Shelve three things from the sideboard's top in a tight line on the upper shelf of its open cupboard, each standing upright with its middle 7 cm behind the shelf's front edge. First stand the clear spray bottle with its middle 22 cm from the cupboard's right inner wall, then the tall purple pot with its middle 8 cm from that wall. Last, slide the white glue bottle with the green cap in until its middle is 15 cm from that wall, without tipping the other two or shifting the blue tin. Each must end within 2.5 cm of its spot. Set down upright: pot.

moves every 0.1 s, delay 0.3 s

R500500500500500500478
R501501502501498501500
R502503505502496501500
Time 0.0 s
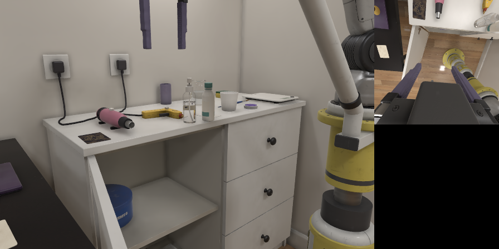C514 R489495409500600500578500563080e560416410

R503506509503492503500
R505508515504488505500
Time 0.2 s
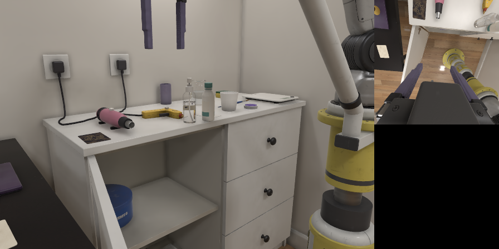C514 R489496409499600501577500564059e560416410

R507510518505485506500
R507510519506484507500
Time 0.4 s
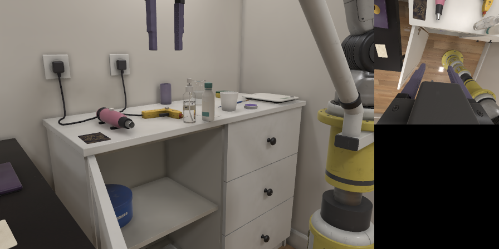C514 R490497411497600503573500568058e562415410

R507511519506484508500
R506511519505484508500
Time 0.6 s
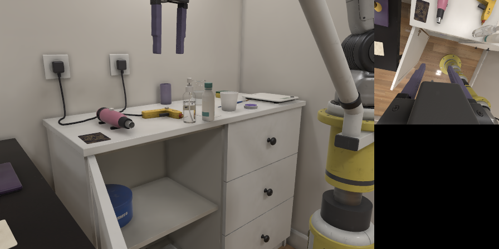C514 R491499415492600506565500576058e565414411

R506510519504484508500
R507510518504484508500
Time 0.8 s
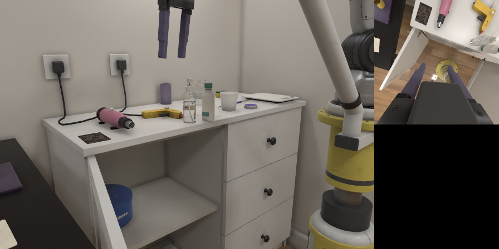C514 R493502420485599509555500584058e570413411

R507511518504484509500
R506511519504485510500
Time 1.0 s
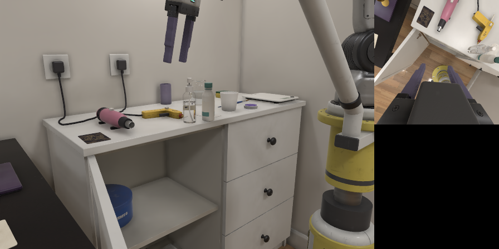C514 R494504424478597510544501590058e574412412

R506511520504490512500
R506510520504497515500
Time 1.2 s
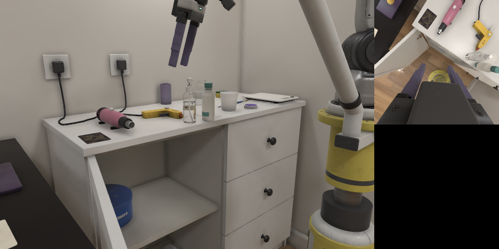C514 R496506428470595510532500595058e578411413

R506509520504502517500
R505509520505505518500
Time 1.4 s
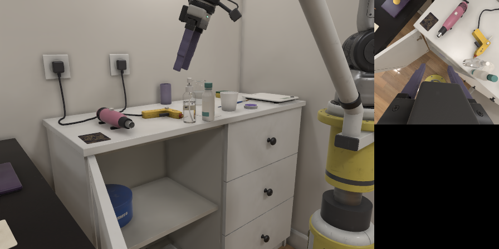C514 R497508431464593509525500597058e579411414

R505508520505506518500
R505507520505506517500
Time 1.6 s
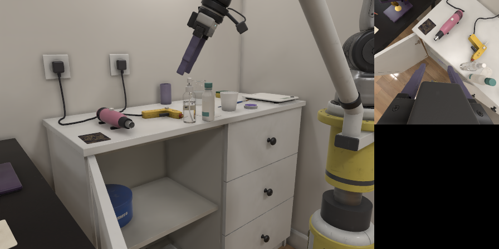C514 R499511437450585513525500597058e585411414

R506507520505509514500
R507507520504513510500
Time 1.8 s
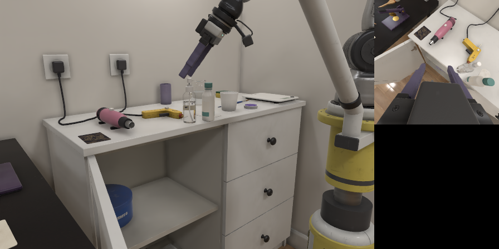C514 R500513440442579517528500596058e586412414

R507507519503517506500
R507507516502518503500
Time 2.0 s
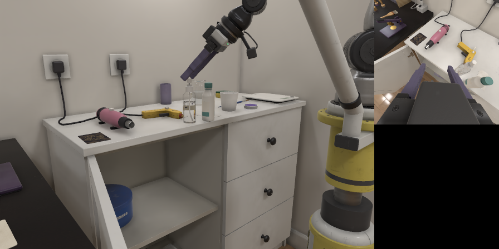C514 R501515445432569525535500594058e587414415

R507506513501519501500
R506506513500519500500
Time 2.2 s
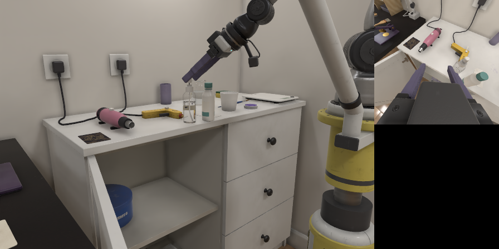C514 R503516449433565535547500588058e584415415

R507507512500519500500
R508506512500519500500
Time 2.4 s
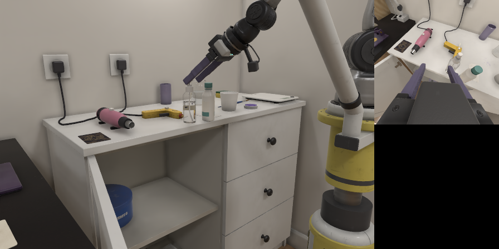C514 R505518452438564545559500581058e580415415

R508506511500518500500
R506505510500516500500
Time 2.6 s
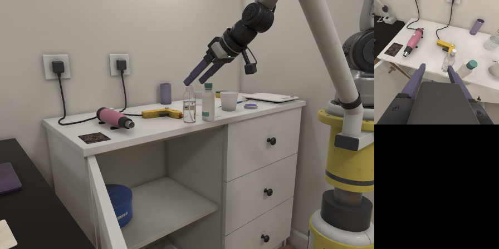C514 R506519454443564552567500574058e578415415

R504504507500512500500
R503503505500508500500
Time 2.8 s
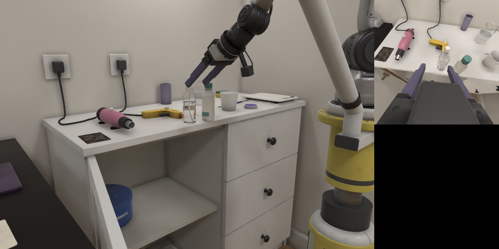C514 R508520457453564561579500561058e571416414

R502501503500505500500
hold
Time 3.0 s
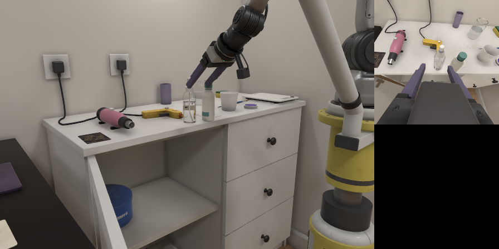C514 R509521459458564564584500555058e570416414

hold
R497504504
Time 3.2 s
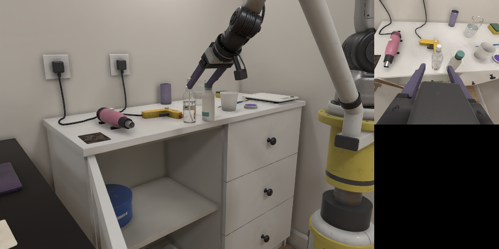C514 R510522460462564566587500550058e568417414

R495509509
R493514513
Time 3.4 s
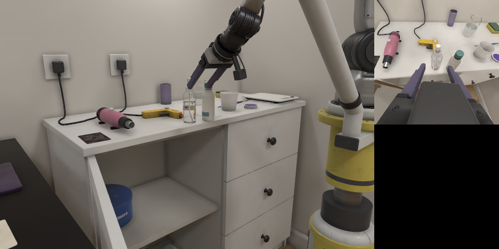C514 R510522460462564567587500549058e567417414

R490517517
R490519519
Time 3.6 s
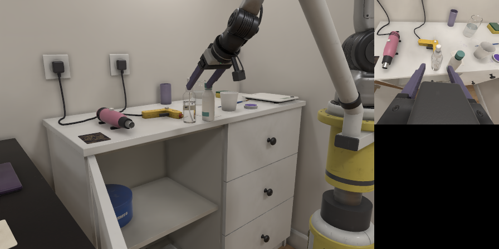C514 R509524462462564567587500549058e565418415

R489518518
R490517517
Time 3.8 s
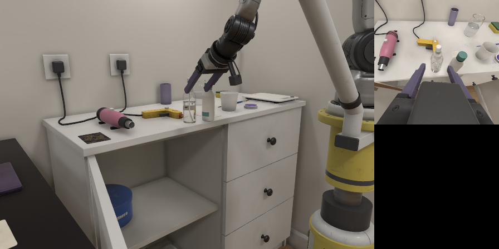C514 R507526464462564567587500549058e563419416

R491515516
R493511512
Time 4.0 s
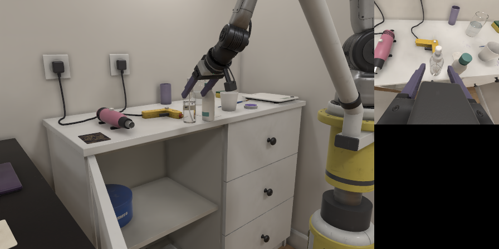C514 R504531470462564567587500549058e557425421

R496507507
R498503503
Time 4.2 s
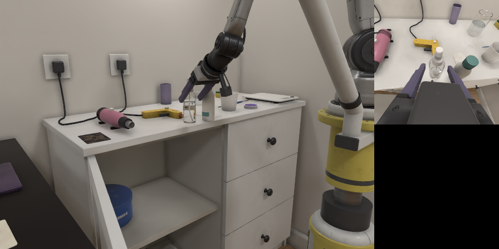C514 R502535473462564567587500549058e553428424

hold
hold
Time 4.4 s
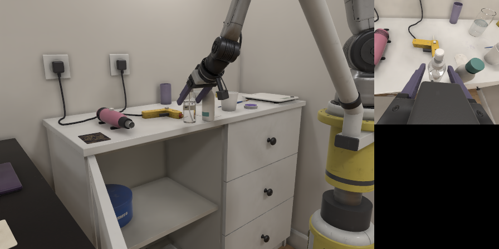C514 R501536475462564567587500549058e552429425

hold
R500500500500500500460
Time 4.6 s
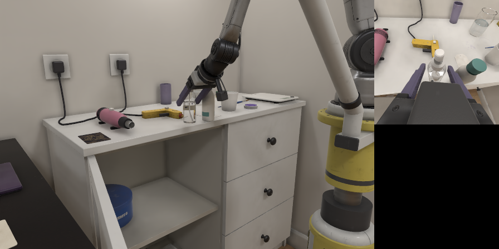C514 R501537475462564567587500549058e552429425

R500500500500500500460
R500500500500500500460
R500500500500500500460
hold
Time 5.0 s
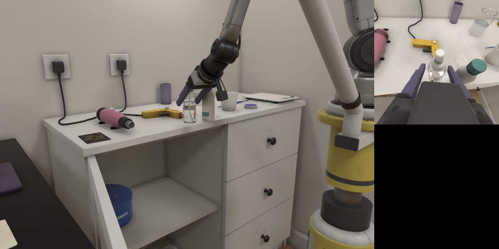C514 R501537475462564567587500549048e552429425

hold
R500499500500498500500
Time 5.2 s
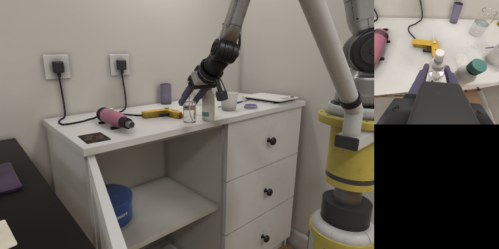C514 R501537475462564567587500549041e552429425

R500497499500496500500
R499492498500494500500
R499487498500490500500
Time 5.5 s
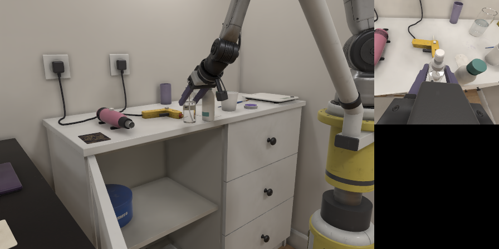C514 R501537475462564566587500550040e552429425

R499483497500486500500
R501481494500483500500
